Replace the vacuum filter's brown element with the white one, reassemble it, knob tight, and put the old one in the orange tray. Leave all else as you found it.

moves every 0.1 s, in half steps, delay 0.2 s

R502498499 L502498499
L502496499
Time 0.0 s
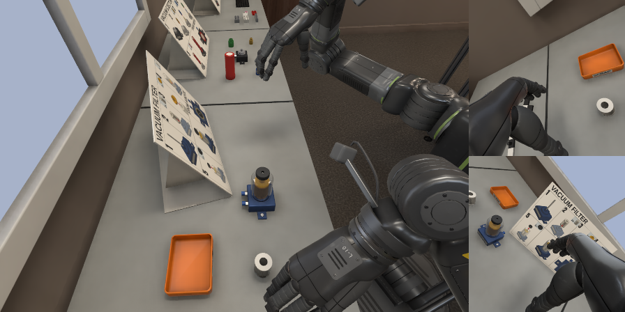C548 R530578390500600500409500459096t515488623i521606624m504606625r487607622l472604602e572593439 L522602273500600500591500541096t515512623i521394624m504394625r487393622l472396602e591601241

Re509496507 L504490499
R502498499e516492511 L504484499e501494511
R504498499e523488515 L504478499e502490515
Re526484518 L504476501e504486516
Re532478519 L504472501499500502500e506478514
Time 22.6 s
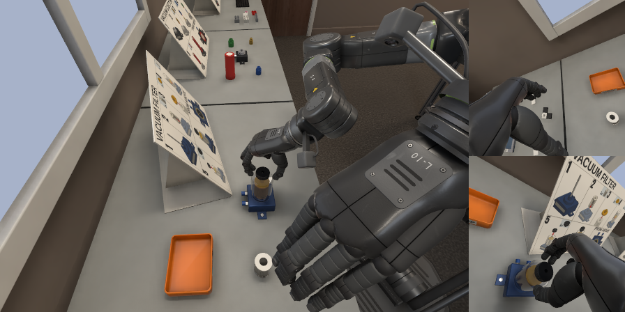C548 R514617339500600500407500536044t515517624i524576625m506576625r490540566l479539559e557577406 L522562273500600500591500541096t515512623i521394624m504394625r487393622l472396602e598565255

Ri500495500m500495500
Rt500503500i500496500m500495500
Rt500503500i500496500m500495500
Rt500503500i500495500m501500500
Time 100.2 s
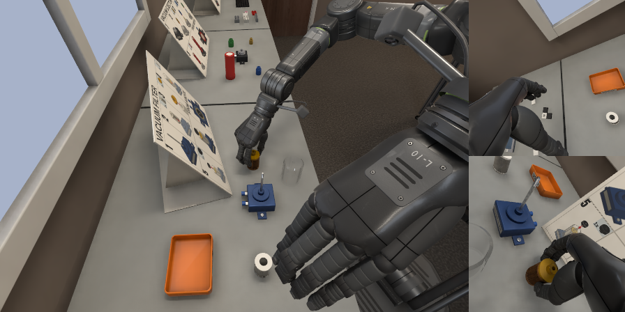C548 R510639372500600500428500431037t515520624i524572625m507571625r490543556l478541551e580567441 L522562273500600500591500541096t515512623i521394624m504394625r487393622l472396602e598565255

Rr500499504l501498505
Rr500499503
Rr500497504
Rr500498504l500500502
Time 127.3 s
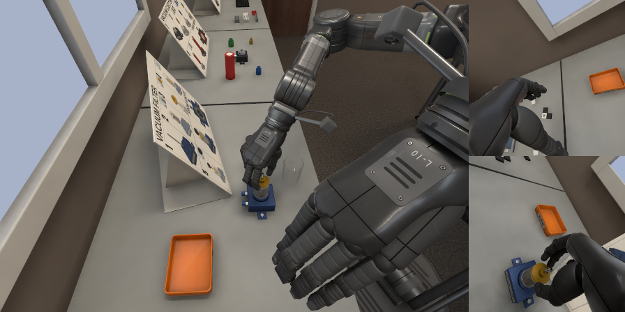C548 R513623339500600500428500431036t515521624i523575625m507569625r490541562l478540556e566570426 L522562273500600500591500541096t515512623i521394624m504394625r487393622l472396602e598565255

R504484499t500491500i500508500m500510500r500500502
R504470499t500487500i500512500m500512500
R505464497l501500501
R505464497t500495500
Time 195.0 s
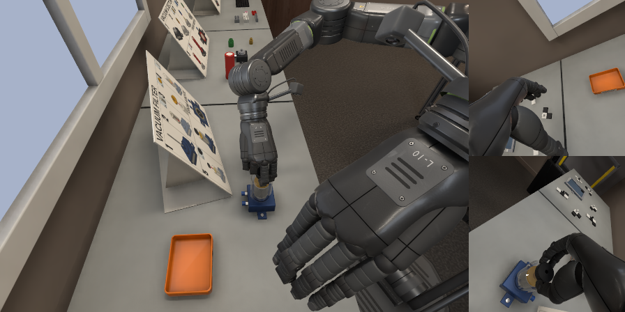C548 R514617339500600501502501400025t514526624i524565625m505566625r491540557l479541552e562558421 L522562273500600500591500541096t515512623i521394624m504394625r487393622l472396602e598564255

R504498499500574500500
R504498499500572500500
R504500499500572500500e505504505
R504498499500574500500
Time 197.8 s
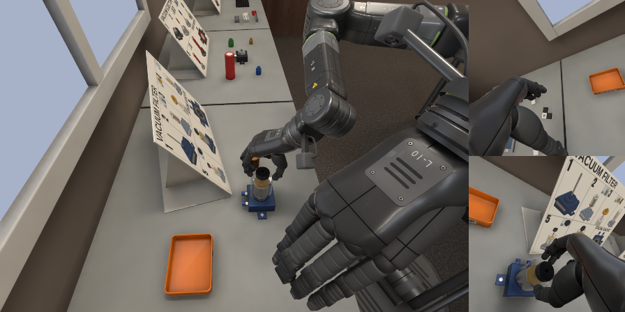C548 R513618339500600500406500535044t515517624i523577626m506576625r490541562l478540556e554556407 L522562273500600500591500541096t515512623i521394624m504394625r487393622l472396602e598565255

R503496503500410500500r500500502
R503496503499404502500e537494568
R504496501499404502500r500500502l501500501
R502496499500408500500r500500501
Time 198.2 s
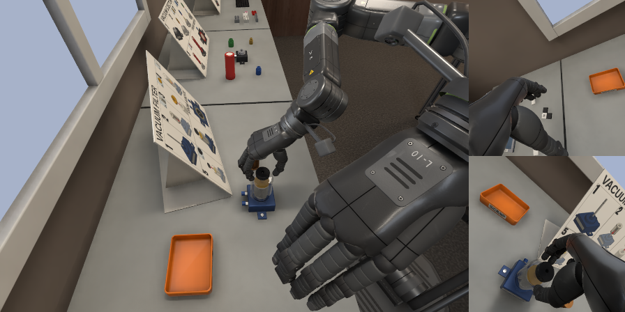C548 R514618339501600500403501477044t515517624i524576626m506576625r490540565l478540558e561555420 L522562273500600500591500541096t515512623i521394624m504394625r487393622l472396602e598564255

R502498501498414499500l500499501e519492528
R500496500498422501500l500499501
R500496500498428501500
R502496501500428500500
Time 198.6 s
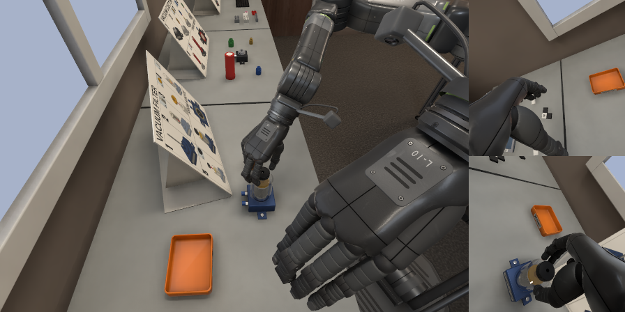C548 R514617339500600501439501421044t515517624i524576626m506576625r490540566l478539560e565554426 L522562273500600500591500541096t515512623i521394624m504394625r487393622l472396602e598564255

R502496501500428500500e491506487
R502498499500424500500
R501496498498416501500
R503498497498410499500
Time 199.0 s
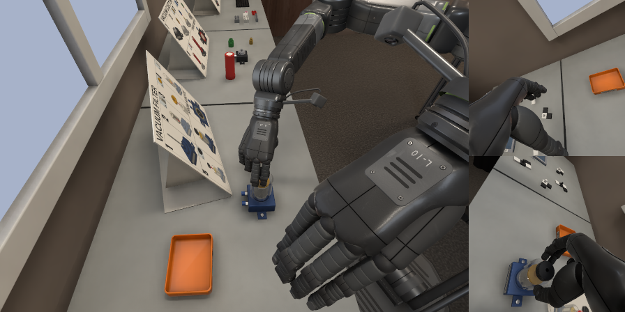C548 R513617340500600501488501401044t515517624i524576626m506576625r490540566l479539560e563556423 L522562273500600500591500541096t515512623i521394624m504394625r487393622l472396602e598564255

R503496497500406500500e465514432
R503496497500404500500
R502496499500404500500
R502498499500402500500e468504398
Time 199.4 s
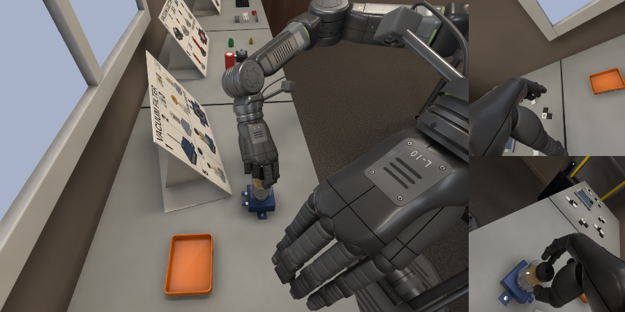C548 R513617340500600500545500411044t515517624i524576626m506576625r490540566l479539560e556559410 L522562273500600500591500541096t515512623i521394624m504394625r487393622l472396602e598565255

R502498499501402502500
R502496499501418502500
R504496501504454501500
hold
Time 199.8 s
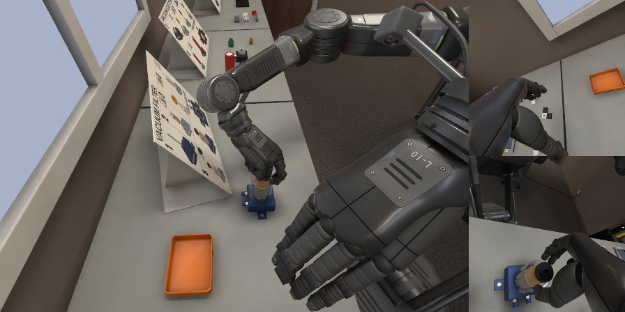C548 R513617339500600498593499462044t515517624i524576626m506576625r490540566l479539560e551560391 L522562273500600500591500541096t515512623i521394624m504394625r487393622l472396602e598565255

R501496502502498501500
Rt500504501i500495500m500496500
Rm500495500
Rt500505500i500494500m500495500
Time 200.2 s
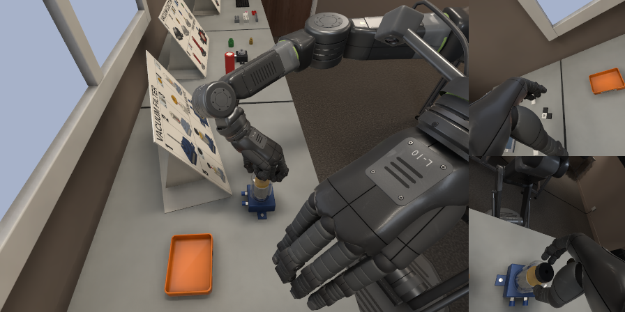C548 R513617340500600499593500464043t515518624i524575626m506575625r490540566l479539560e550560388 L522562273500600500591500541096t515512623i521394624m504394625r487393622l472396602e598564255

Rt500505500i500494500m500495500
R504498499t500505500i500494500m500495500
Rt500504500i500497500m500495500
Rt500500499i500500499m500498500
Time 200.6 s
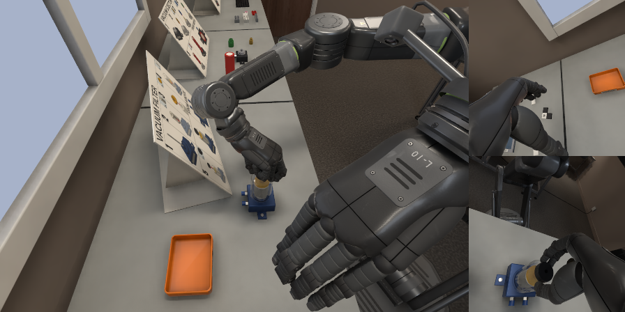C548 R513617339500600500593500464030t515524625i524568626m506569625r490540566l479539560e550560388 L522562273500600500591500541096t515512623i521394624m504394625r487393622l472396602e598565255

Rt501515496i499492497m500494497r500500499l500500499
Rt503532489i498483495m499486494r500500497l501500497
Rt504534487i498482494m499484493
R502498499500510500500r500500497l501501497
R504498499500534500500i497482495r500500497l501501497
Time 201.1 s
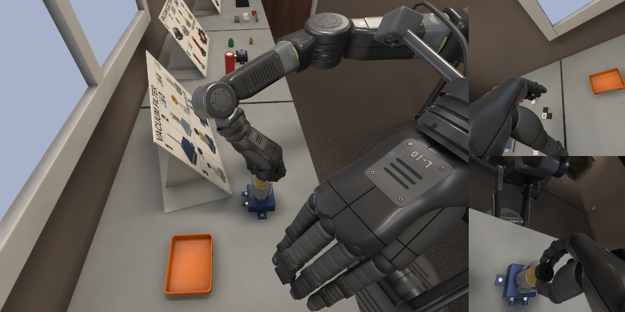C548 R513617340500600500593500464025t515527624i524566625m506567625r490540563l479539557e550560388 L522562273500600500591500541096t515512623i521394624m504394625r487393622l472396602e598565255

R504498499500556500500r500500497e511498557
R504498499500566500500t505534486i497481494m500483493r500500497l500500498
R504498499500566500500t505536485i497480493r500500497l500500498
R504498499500566500500t506540481i496478491m500480491l500500498
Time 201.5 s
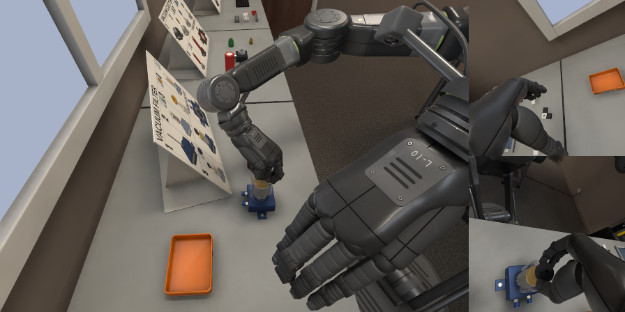C548 R513617340500600500576500435025t514527624i524566626m506567625r490540560l479540554e552560399 L522562273500600500591500541096t515512623i521394624m504394625r487393622l472396602e598564255

R504498499499566502500t507544477i495476490m499478489r500501498l500501498e523494567
R504498499499566502500m499478490
R504498501500566500500r500501498l500501499
R502498501500566500500r499501499l500501499
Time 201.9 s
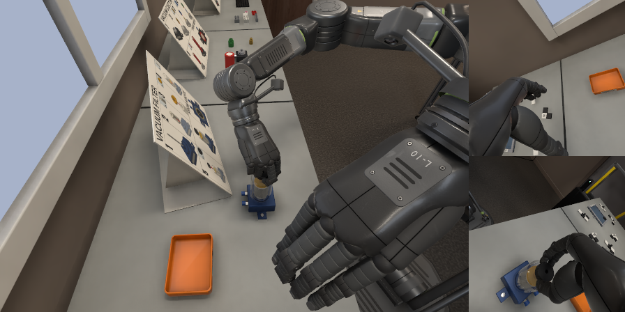C548 R514617340500600500532500405025t514527624i522566625m507567625r490541558l479541552e557559412 L522562273500600500591500541096t515512623i521394624m504394625r487393622l472396602e598565255

R502498501500566500500e523484544
R504498501499566502500
R504498499499566502500t508544477r500501499
R504498499500566500500
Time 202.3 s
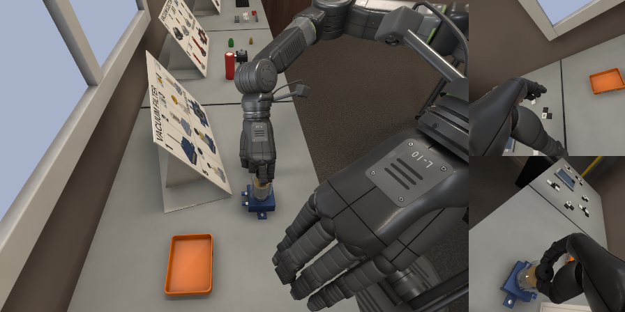C548 R514617339500600500485500401025t513527624i522566625m508567625r490542557l478542551e562556422 L522562273500600500591500541096t515512623i521394624m504394625r487393622l472396602e598565255

R502498499500566500500
R502498499500568500500e506478508
R504498499500558500500
R504498499502532501500
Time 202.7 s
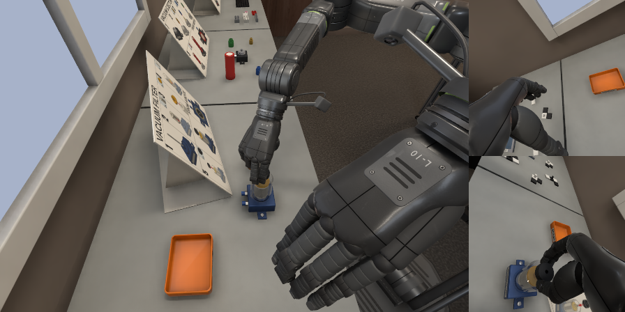C548 R514617339500600499441499419025t514527624i522566625m508567625r490542556l478542551e565552426 L522562273500600500591500541096t515512623i521394624m504394625r487393622l472396602e598565255

R504498499502510501500
hold
hold
R502498501502516501500t509544478m497477489r500501500
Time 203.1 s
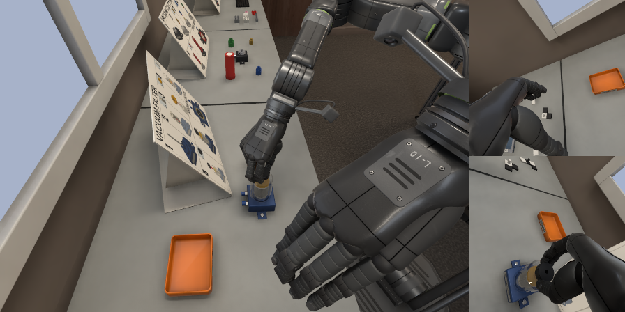C548 R514617339500600499434499425025t513527624i522566625m508567625r490542556l478542551e565551426 L522562273500600500591500541096t515512623i521394624m504394625r487393622l472396602e598565255

R504498501502534501500
R504498499500542500500
R504498499500542500500
R504498499501542498500
